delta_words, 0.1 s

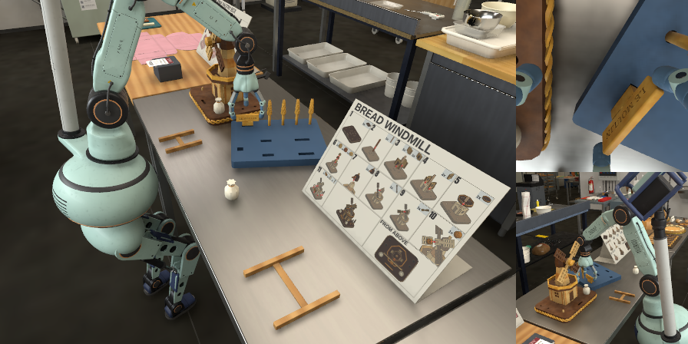R -40 619 1160, 2 100 0, 7 0 -100, 100, tips 0 -63 147, 49 27 149, -48 27 150. Base. Camera 690, 0 61 79, 100 0 0

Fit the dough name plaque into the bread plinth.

R up 20 close 3t500500500i498500500m502499500 B500500500
